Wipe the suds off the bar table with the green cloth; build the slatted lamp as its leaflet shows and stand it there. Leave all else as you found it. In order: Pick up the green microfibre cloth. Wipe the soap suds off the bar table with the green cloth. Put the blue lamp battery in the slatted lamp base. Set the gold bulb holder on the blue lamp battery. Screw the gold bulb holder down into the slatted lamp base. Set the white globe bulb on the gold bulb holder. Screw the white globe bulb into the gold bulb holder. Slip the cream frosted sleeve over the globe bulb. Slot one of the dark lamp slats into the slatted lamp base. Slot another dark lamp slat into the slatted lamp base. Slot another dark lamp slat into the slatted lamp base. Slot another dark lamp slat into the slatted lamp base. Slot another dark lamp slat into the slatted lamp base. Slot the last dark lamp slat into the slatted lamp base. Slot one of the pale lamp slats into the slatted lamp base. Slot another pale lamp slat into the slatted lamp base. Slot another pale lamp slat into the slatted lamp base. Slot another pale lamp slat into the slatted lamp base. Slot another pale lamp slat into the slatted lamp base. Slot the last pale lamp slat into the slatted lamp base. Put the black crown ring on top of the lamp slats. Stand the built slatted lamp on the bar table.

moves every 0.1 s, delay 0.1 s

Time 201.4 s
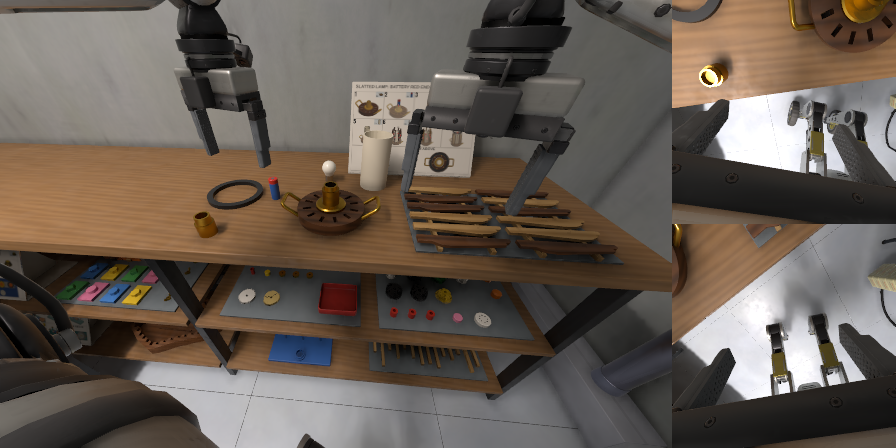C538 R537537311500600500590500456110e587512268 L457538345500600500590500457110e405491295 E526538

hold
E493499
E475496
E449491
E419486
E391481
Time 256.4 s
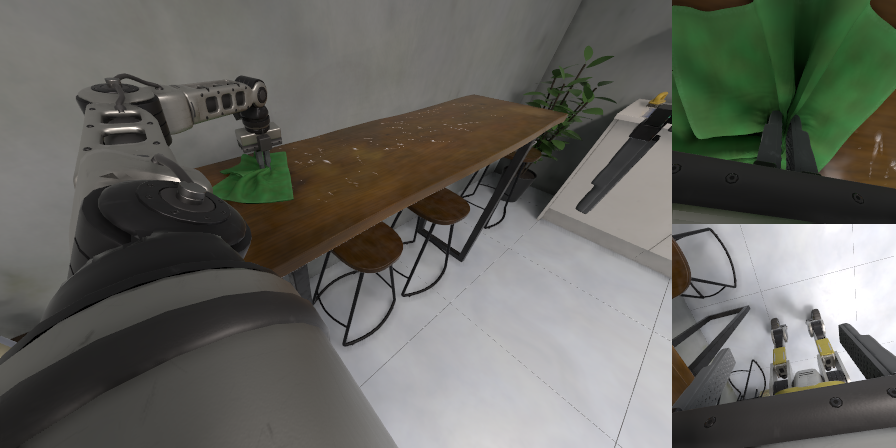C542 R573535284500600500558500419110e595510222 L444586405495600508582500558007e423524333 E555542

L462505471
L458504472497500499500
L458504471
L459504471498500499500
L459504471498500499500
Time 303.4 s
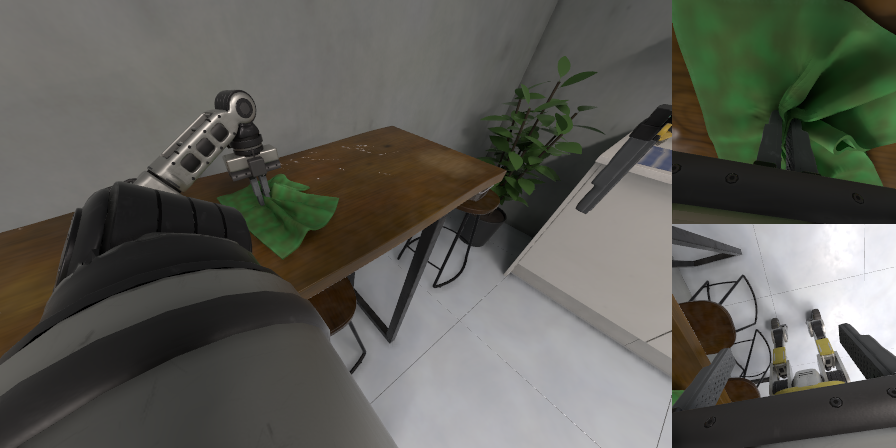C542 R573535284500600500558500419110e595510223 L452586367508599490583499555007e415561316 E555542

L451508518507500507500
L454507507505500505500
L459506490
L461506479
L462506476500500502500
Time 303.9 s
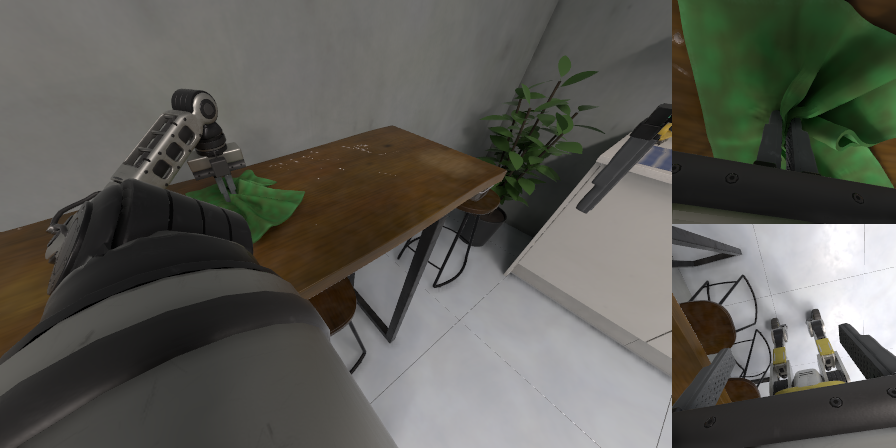C542 R573535284500600500558500419110e595510223 L428586368502600500583499556007e409562305 E555542

L463506476
L463506476
L462505481
L461505489
L460506495
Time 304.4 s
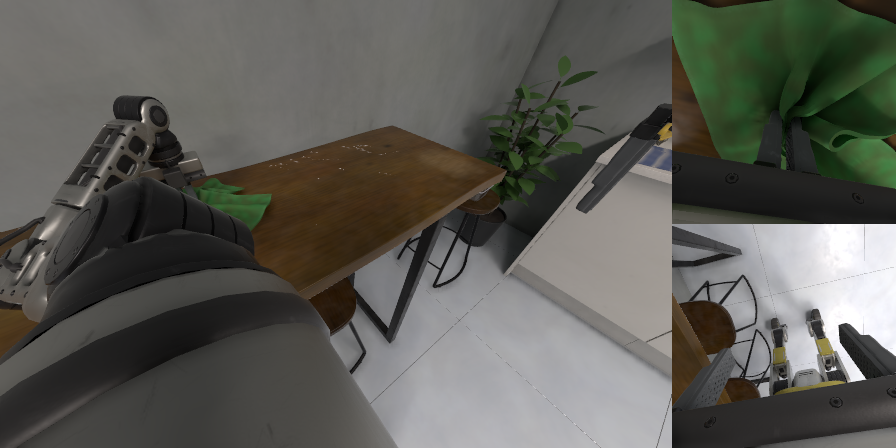C542 R573535284500600500558500419110e595510223 L411586358501600501583499556007e405562294 E555542

L460505497
L479505505
L510506517
L532506527
L539505530
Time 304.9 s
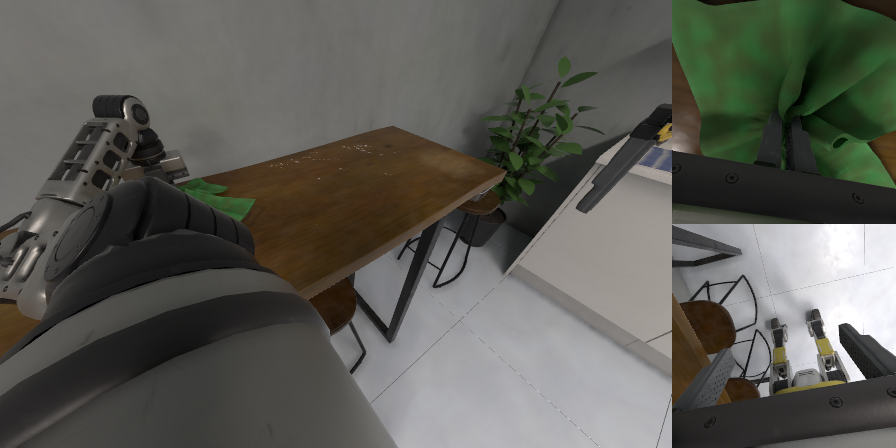C542 R573535284500600500558500419110e596510223 L404586362500600500583500556007e404560294 E555542

L540505529
L539505528
L539505528
L540505529
L530505522
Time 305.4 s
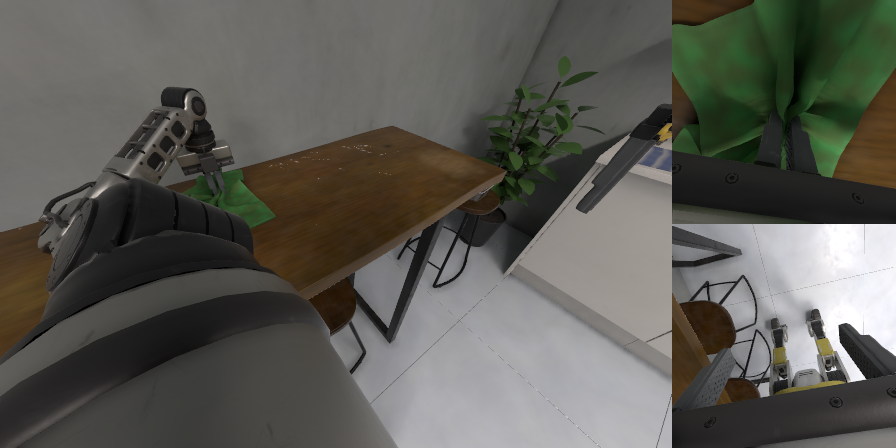C542 R573535284500600500558500419110e595510223 L426586378499600500583501556007e411557313 E555542

L514505510
hold
L501505501
hold
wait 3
Le497496498
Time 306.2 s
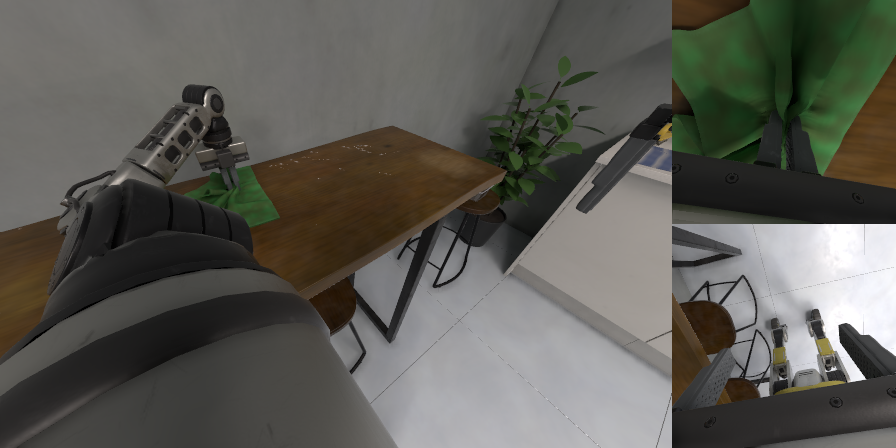C542 R573535284500600500558500419110e596510223 L430586381500600500583500556007e412556315 E555542

Le494490497
Le493486497
Le493486497
Le493485497
Le494487498
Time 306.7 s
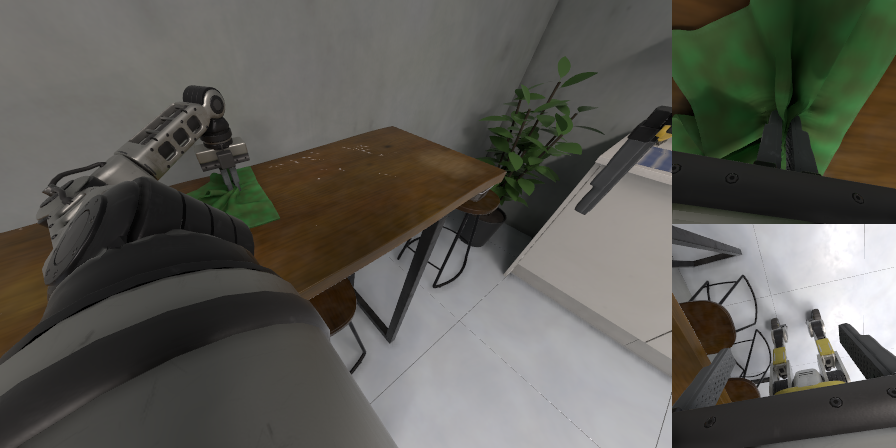C542 R573536284500600500558500419110e596510223 L430586381500600500583500556007e409549314 E555542

hold
hold
hold
hold
B502500500
B508500500
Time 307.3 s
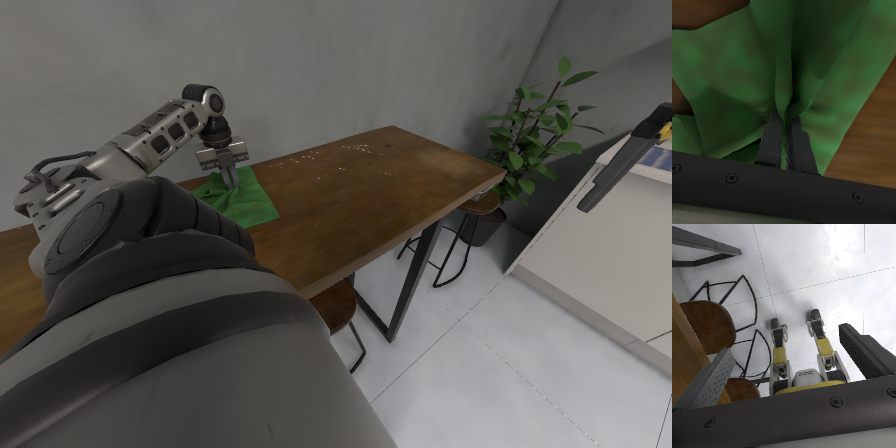C542 R573535284500600500558500419110e596510223 L430586381500600500583500556007e408547314 E555542

B519500500
B531500500
B541500500
B550500500
B557500501
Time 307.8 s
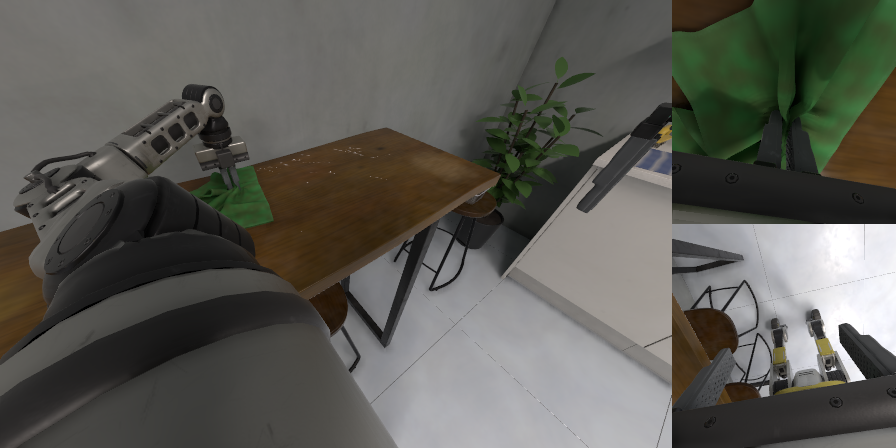C542 R573535284500600500558500419110e598510225 L430586381500600500583500556007e411547316 E555542

B561500501
B564500501
B566500500
B565500500
B562500500
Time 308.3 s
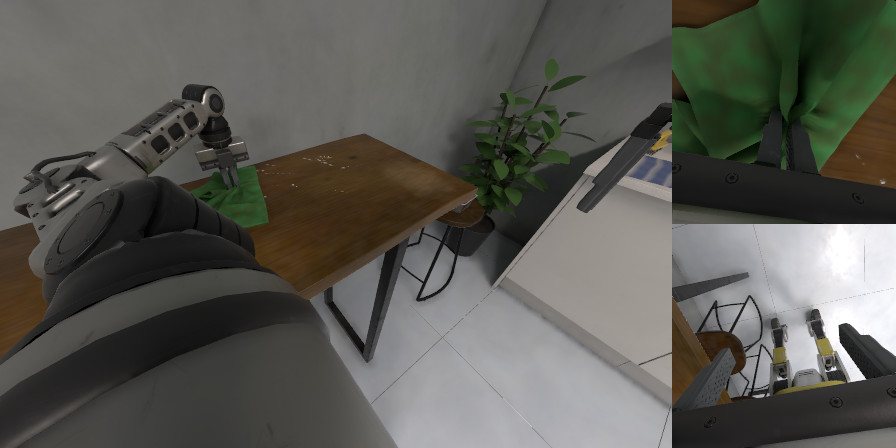C542 R573535284500600500558500419110e596510223 L430586381500600500583500556007e408547314 E555542

B557500501
B550500501
B541500500
B532500500
B522500500
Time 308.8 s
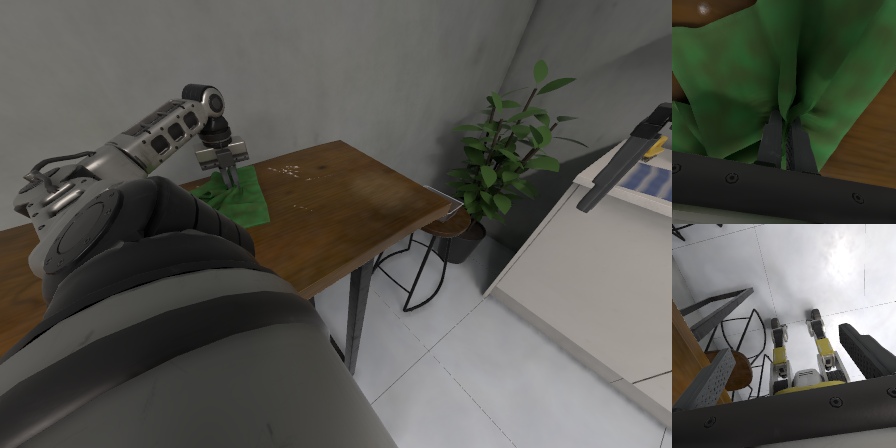C542 R573535284500600500558500419110e596510223 L430586381500600500583500556007e409547315 E555542

B510500500
hold
hold
hold
hold
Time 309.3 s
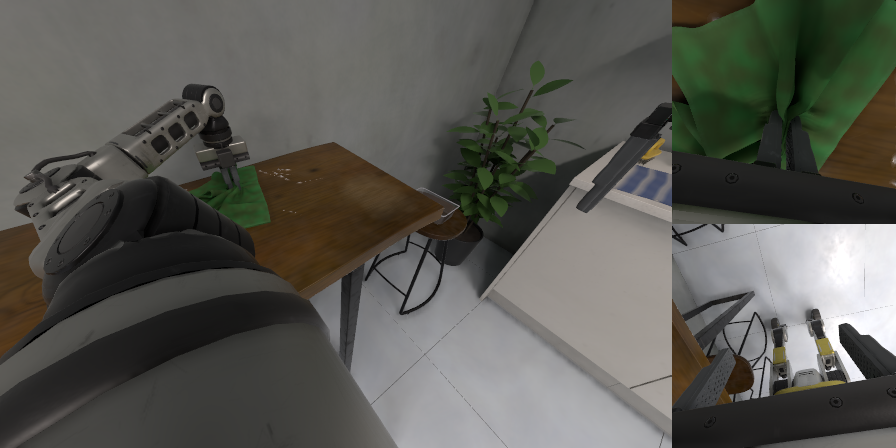C542 R573535284500600500558500419110e595510223 L430586381500600500583500556007e408547314 E555542

hold
hold
L496501506501500501500
L487502523504500502500
L478503539506500504500
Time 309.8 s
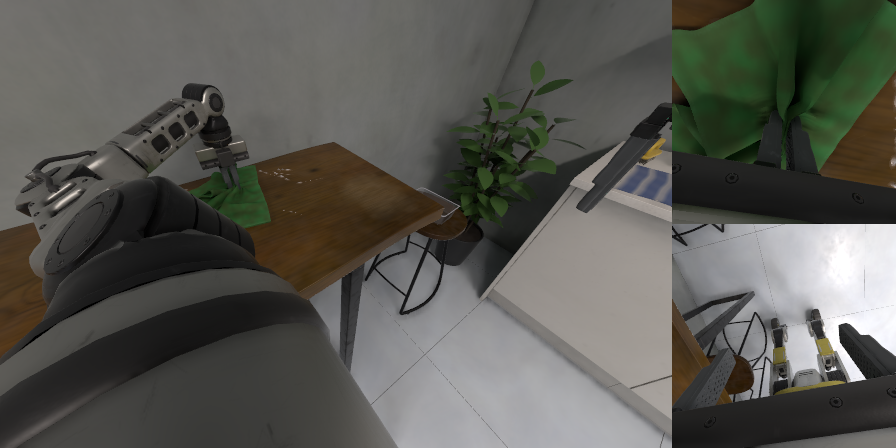C542 R573535284500600500558500419110e595510223 L428586385499600503583499556007e409546316 E555542

L475502544507500505500
L472501536507500505500
L466500509
L461501484
L459503473
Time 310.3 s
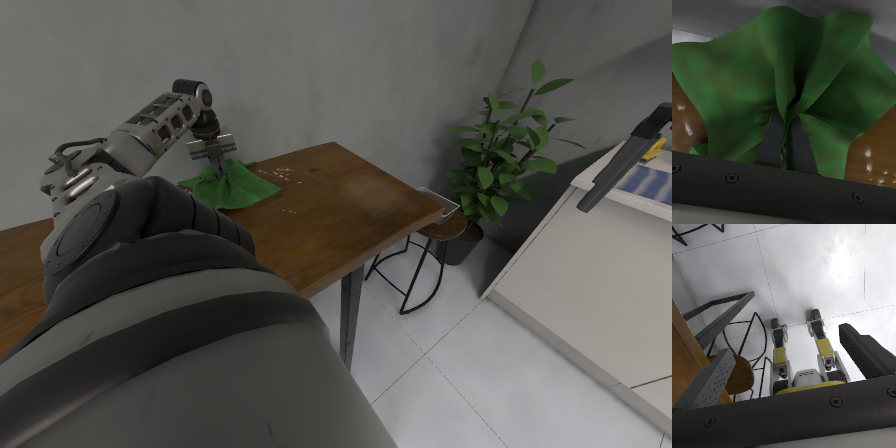C542 R573535284500600500558500419110e595510222 L414586396494599511583499556007e412544320 E555542

L459503471
L459504472499500501500
L459505471
L459505471
L458505470499499500500
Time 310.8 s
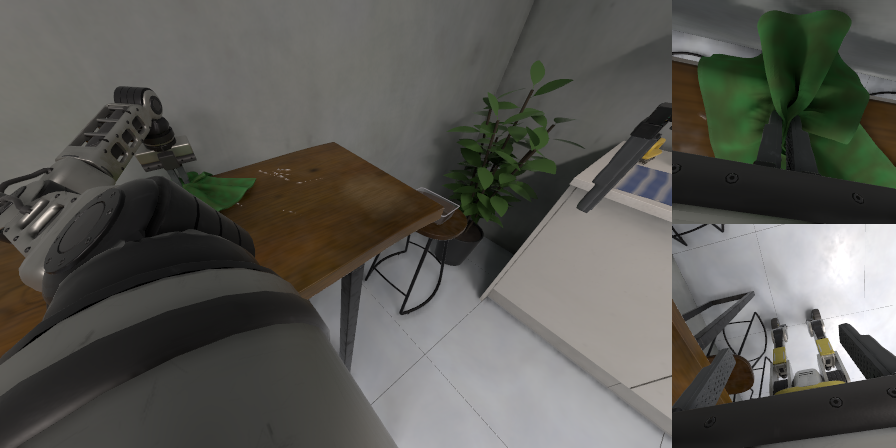C542 R573535284500600500558500419110e595510223 L393586381493599511583499556007e405549307 E555542

L457506470
L464506472498500500500
L484506478496500499500
L504506485494500497500
L513506487494500497500
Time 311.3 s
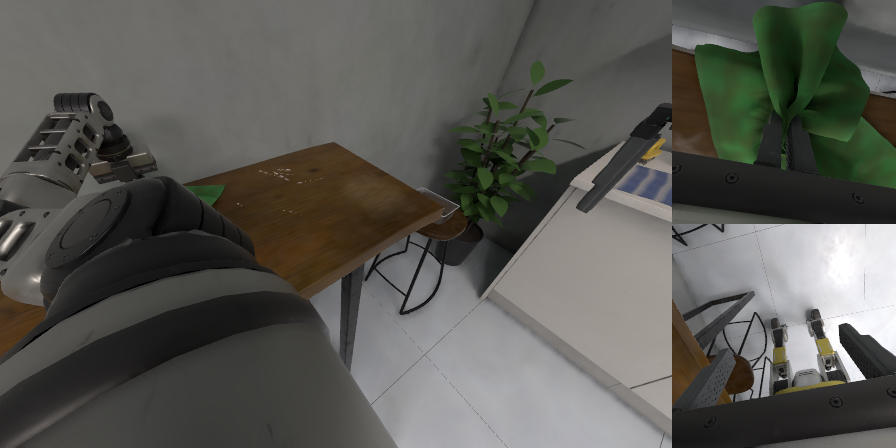C542 R573535284500600500558500419110e595510223 L379586368495600509583499556007e401550297 E555542

L518506492494500497500
L527506506
L536506521
L540505528
L540505529
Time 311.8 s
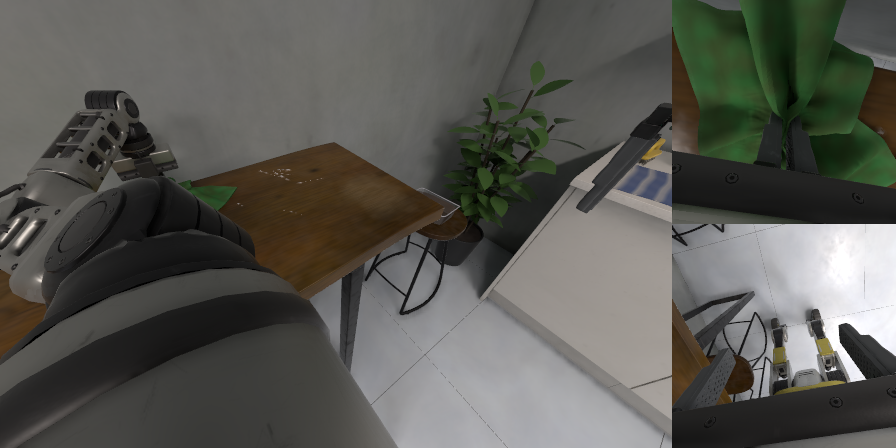C542 R573535284500600500558500419110e595510223 L392586371498600503583500556007e403551300 E555542

L540505528501500500500
L540505528
L540505529
L539505526
L534505514499500499500
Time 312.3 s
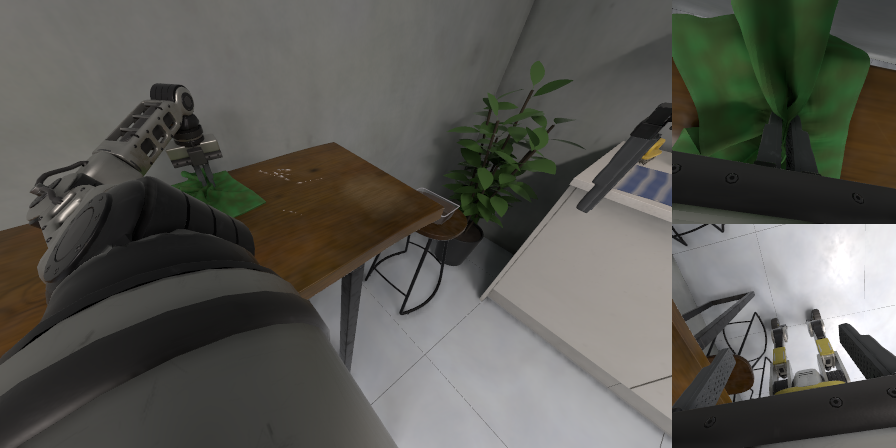C542 R573535284500600500558500419110e595510223 L413586386497600503583500556007e409550314 E555542

L530505503498500498500
L529505498498500497500
L521505494498501498500
L498505487498501499500
L477505479
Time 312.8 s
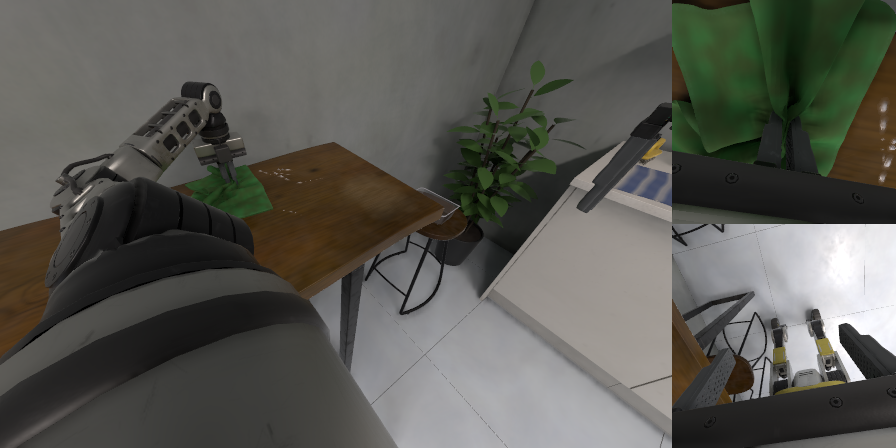C542 R573535284500600500558500419110e595510222 L425586386500600501583500556007e411551317 E555542

L466505474
L464505474
L464506475
L464506475
L464506474
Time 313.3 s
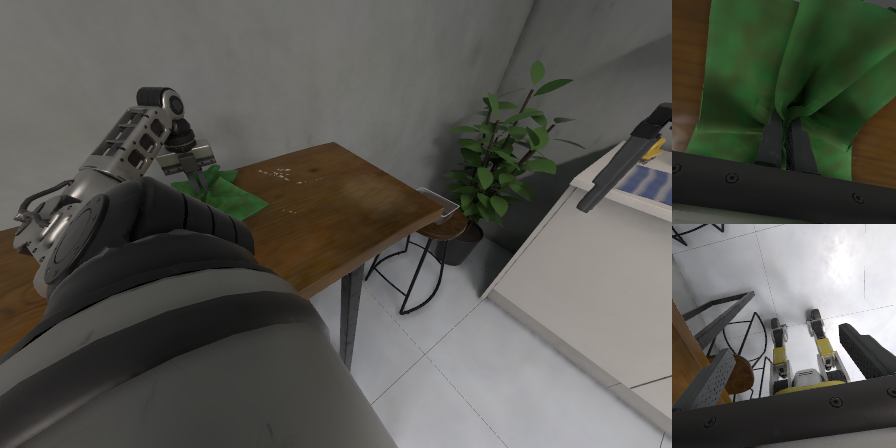C542 R573535284500600500558500419110e595510223 L408586373501600501583499555007e406556305 E555542

L464506474
L464506475
L473506480
L500506495
L526506509
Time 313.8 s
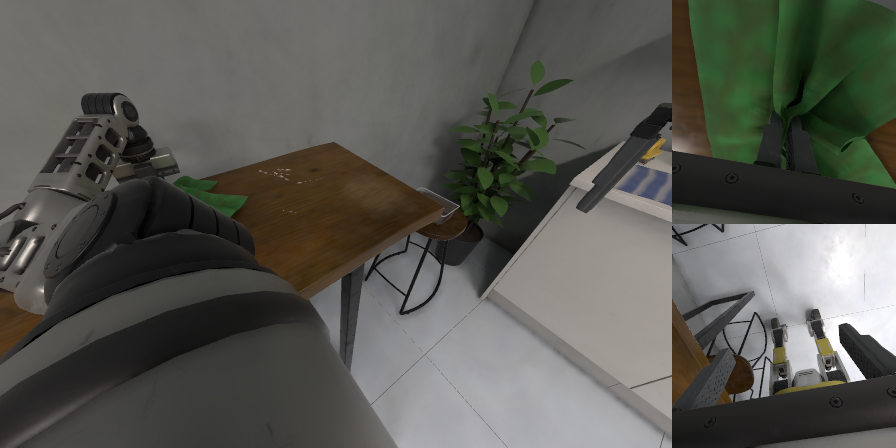C542 R573535284500600500558500419110e595510223 L396586364500600501583499556007e403557296 E555542

L541506517499500500500
L543505519
L543505520
L542505519
L542505519
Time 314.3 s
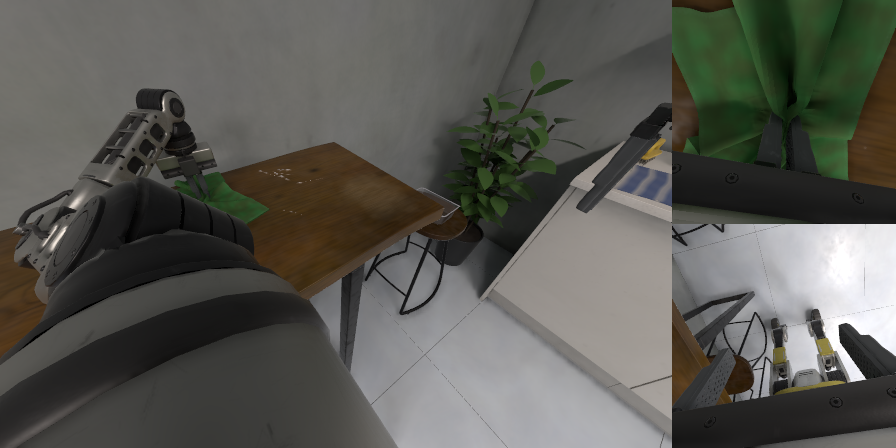C542 R573535284500600500558500419110e595510223 L415586372499600500583500556007e407558305 E555542

L541505519
L535505519
L528505518
L526505518
L520505511
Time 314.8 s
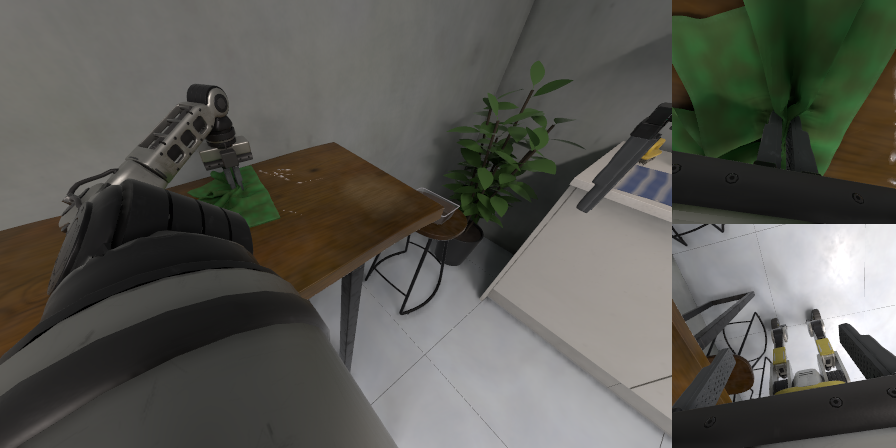C542 R573535284500600500558500419110e595510223 L433586382499600500583500556007e413556316 E555542

L502505491
L485505471
L477505461
L474505461
L469505466
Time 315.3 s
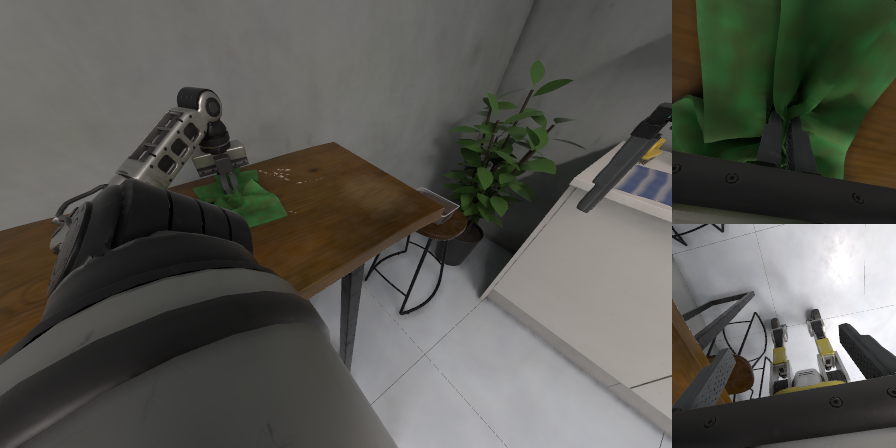C542 R573535284500600500558500419110e595510223 L429586370500600501583499556007e410562307 E555542

L467506470498500500500
L475506471496500499500
L485506471495500498500
L489505470494500498500
L496505476495500498500
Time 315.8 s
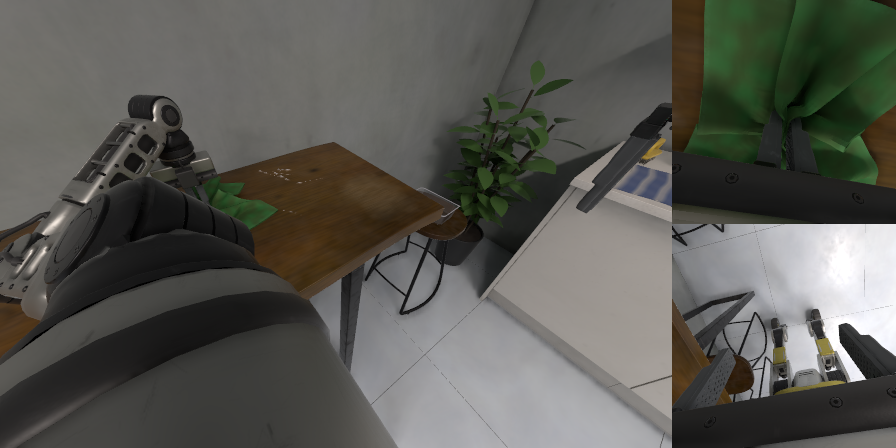C542 R573535284500600500558500419110e595510222 L419586357503600498583499556007e404561295 E555542

L513505497
L530504516500500501500
L539505526502500502500
L540505528502500502500
L539504528502500501500
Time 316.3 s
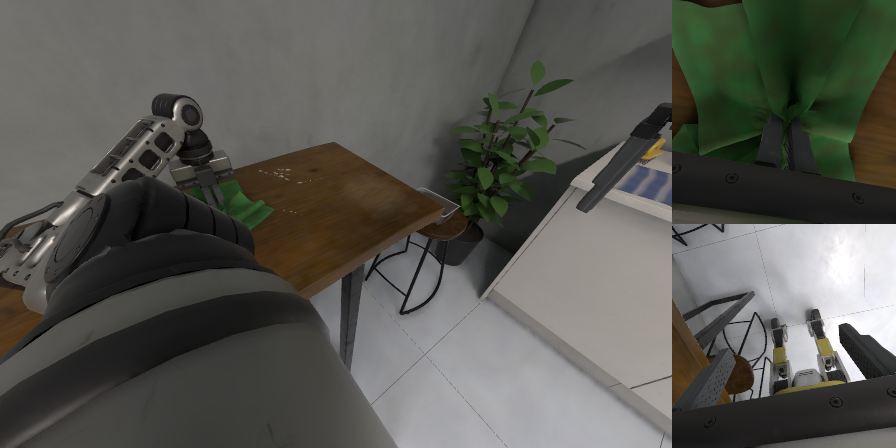C542 R573535284500600500558500419110e595510223 L432586362501600498583500556007e406559302 E555542

L534504525502500501500
L520504514
L507504505
hold
hold
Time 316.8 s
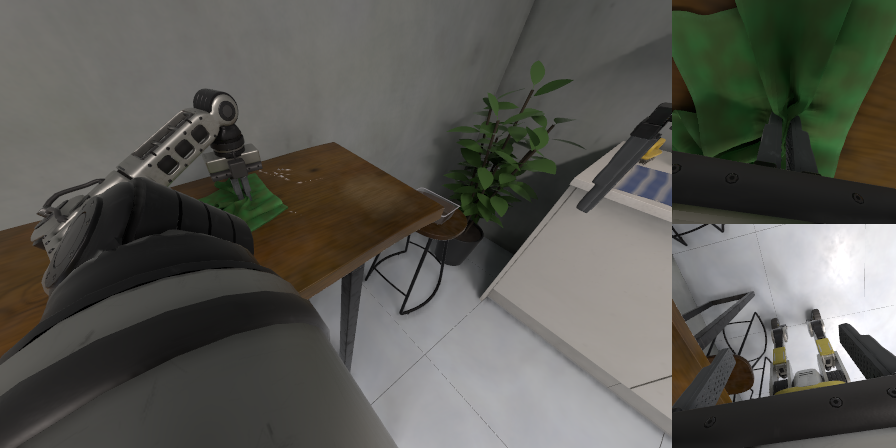C542 R573535284500600500558500419110e595510223 L441586368500600500583500556007e409557310 E555542

hold
hold
L501504502
L500504517501500500500
L499505534
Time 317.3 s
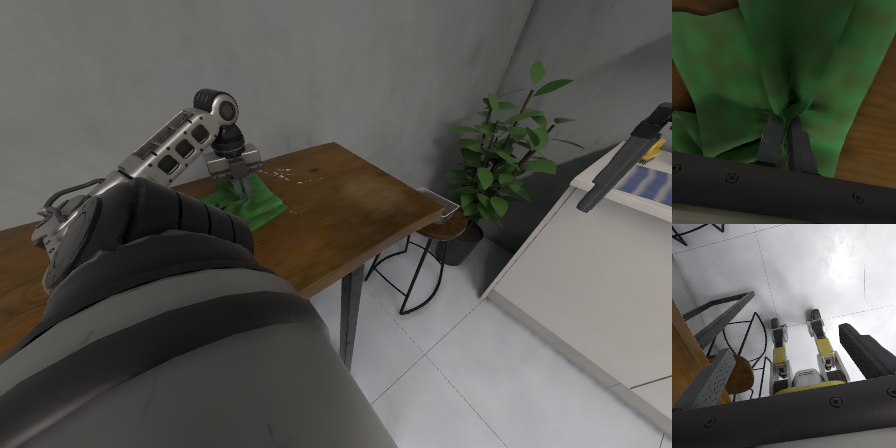C542 R573535284500600500558500419110e595510223 L441586371500600500583500556007e410556311 E555542

L499505543502500501500
L498504545
L497504545502500501500
L497504545503500501500
L497504545503500502500
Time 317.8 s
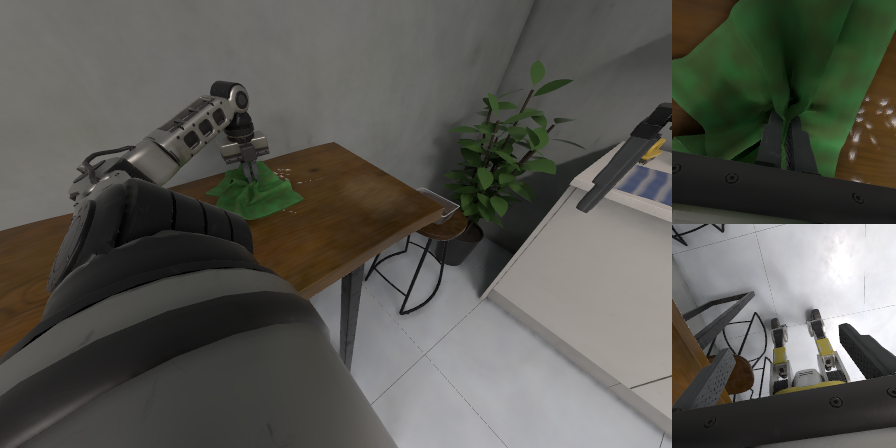C542 R573535284500600500558500419110e595510223 L441586392499600502583500556007e416549323 E555542

L499504544
L513503539502500501500
L528503533503500501500
L537503529503500501500
L538504527502500501500
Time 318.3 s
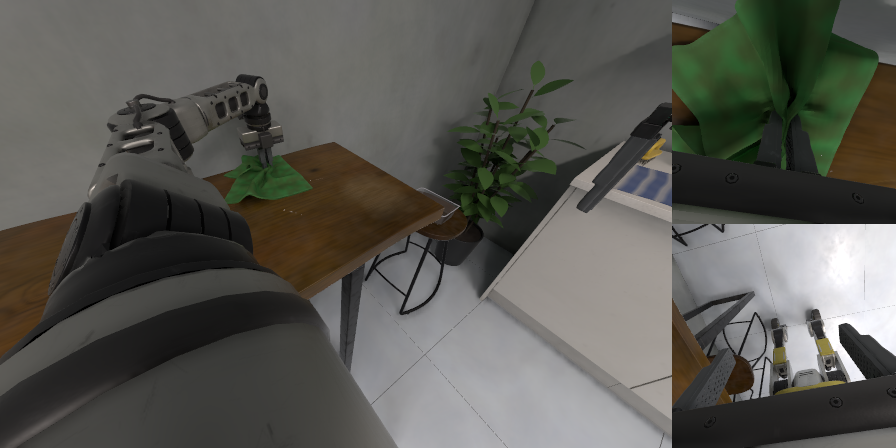C542 R573535284500600500558500419110e596510223 L448586411497600506583500556007e429533338 E555542

L534504516500500500500
L530505503498500498500
L527505496497500497500
L524505493496501497500
L506505487497501498500
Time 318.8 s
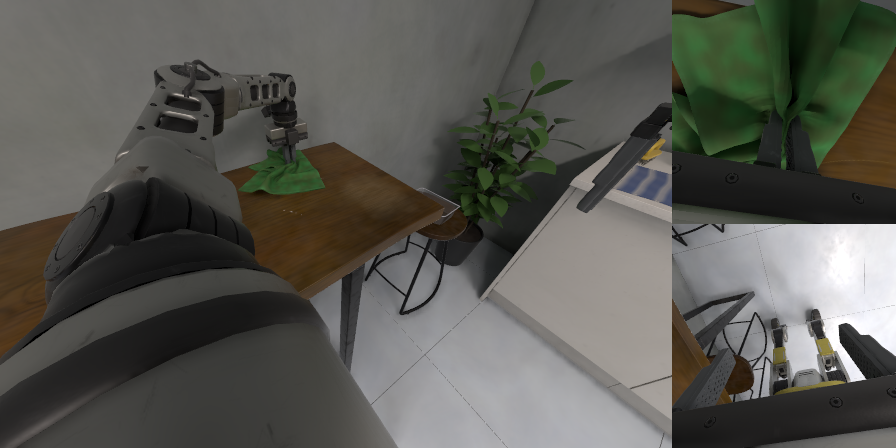C542 R573535284500600500558500419110e596510223 L465586415499600503583500556007e445523346 E555542

L483505481498500499500
L469506477
L467506477499500499500
L468506477
L471507477498500500500
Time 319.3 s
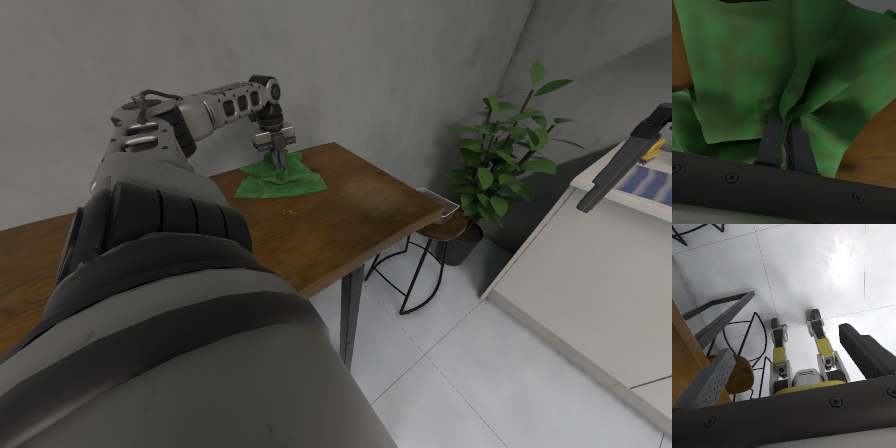C542 R573535284500600500558500419110e595510223 L453586405501600502583498556007e427537336 E555542

L494507477
L522507479
L534507493
L532506509
L529506518
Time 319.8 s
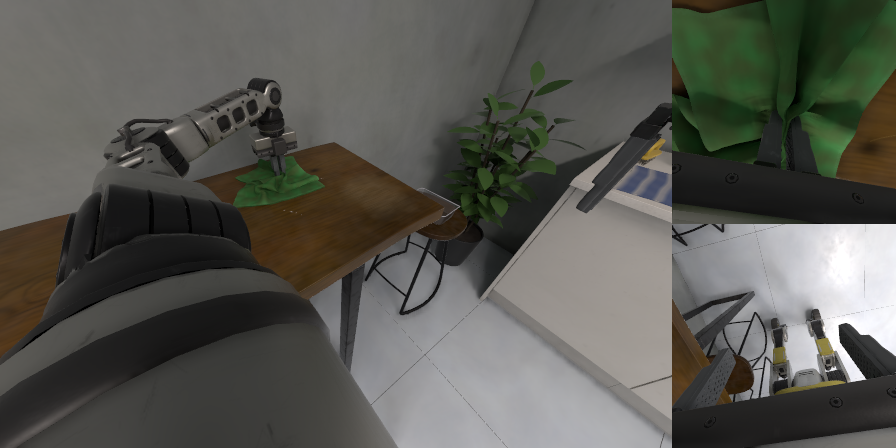C542 R573535284500600500558500419110e595510223 L461586400500600501583499556007e427537336 E555542

L528506520
L527505520
L526505517
L519505495
L508506470
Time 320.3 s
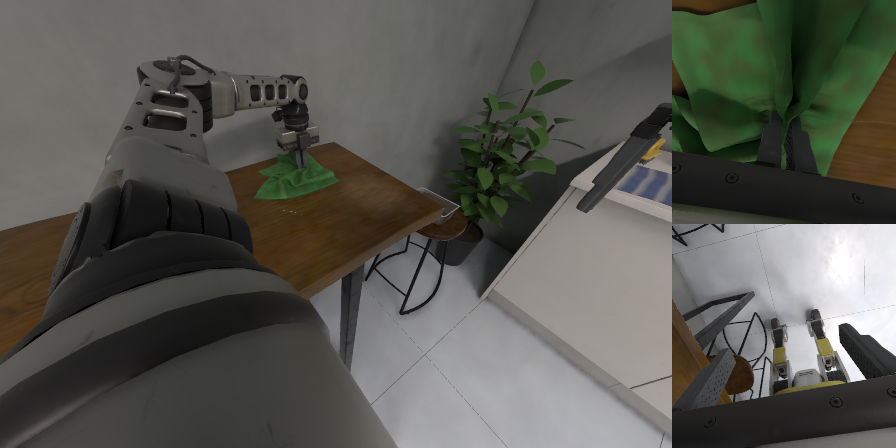C542 R573535284500600500558500419110e595510223 L474586408500600500583500556007e441521344 E555542

L493505465
L482506473
L476506480
L476507480
L497507479
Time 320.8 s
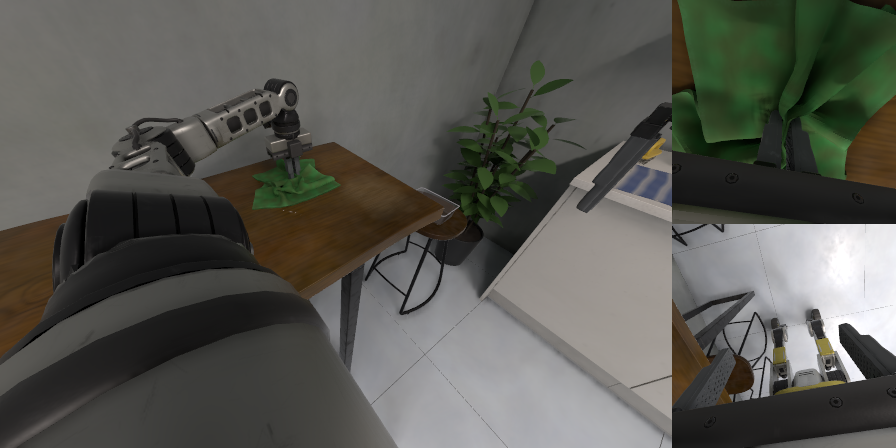C542 R573535284500600500558500419110e595510223 L467586393502600502583497556007e425545333 E555542

L522507480
L535507493
L535506510
L531506520
L529505523
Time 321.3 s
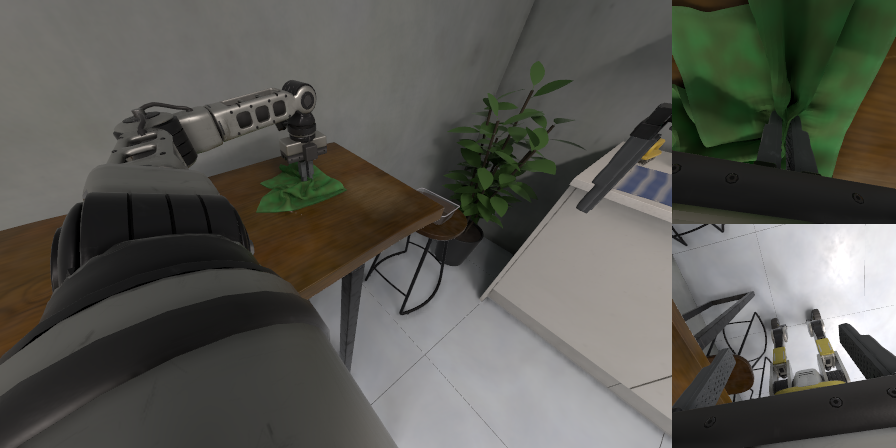C542 R573535284500600500558500419110e596510223 L480586392500600501583499556007e429536338 E555542

L530505523
L531505520
L516505499498500498500
L497505474497500497500
L486505459496500497500
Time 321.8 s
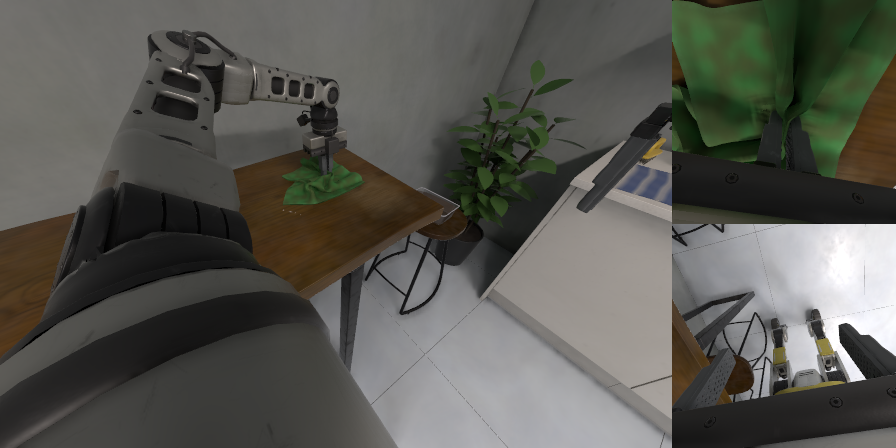C542 R573535284500600500558500419110e595510222 L491586397501600499583499556007e447514344 E555542

L485506455495501497500
L487505455494501497500
L488505455494501498500
L485505455494500498500
L484505457494500498500
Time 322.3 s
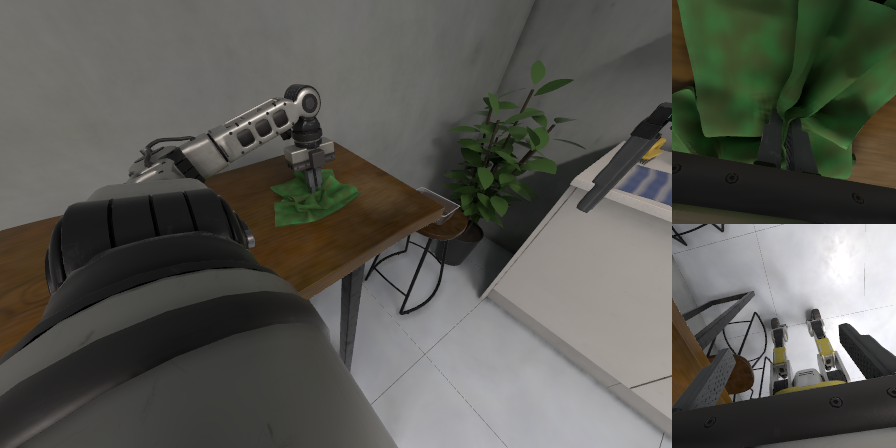C542 R573535284500600500558500419110e595510222 L484586372509599491583498556007e427554332 E555542

L488504466493500497500
L494504477491500497500
L498504482490500496500
L500504483489500495500
L500503483490500495500
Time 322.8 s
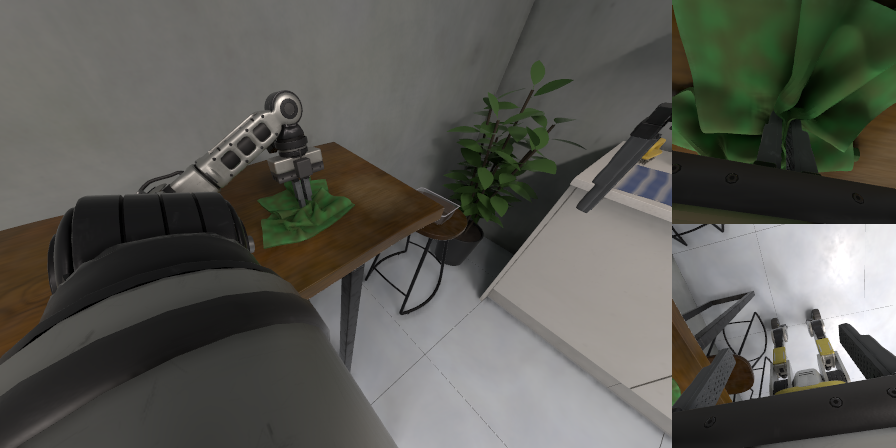C542 R573535284500600500558500419110e595510222 L481585360517596478583498556007e425563326 E555542

L497503485491500495500
L486503494496501499500
L472504504502501503500
L465506510506500505500
L465508512507500506500
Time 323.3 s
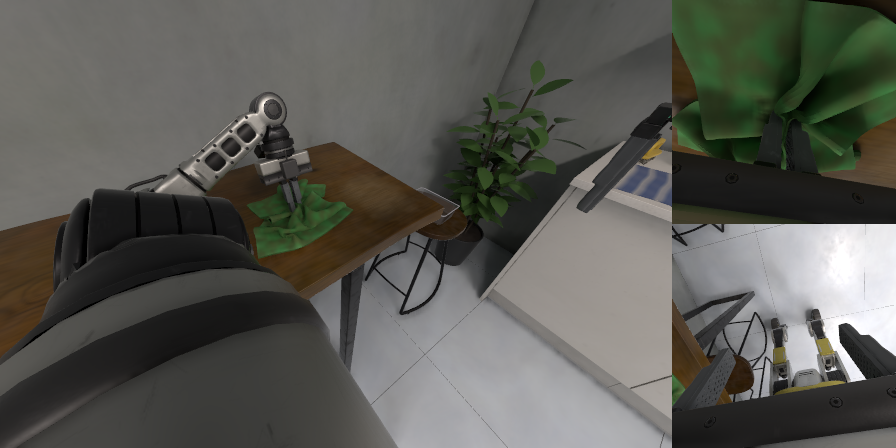C542 R573535284500600500558500419110e595510223 L472585359518596477583498556007e419562321 E555542

L476508508505500505500
hold
hold
hold
Le497497498 B499500500
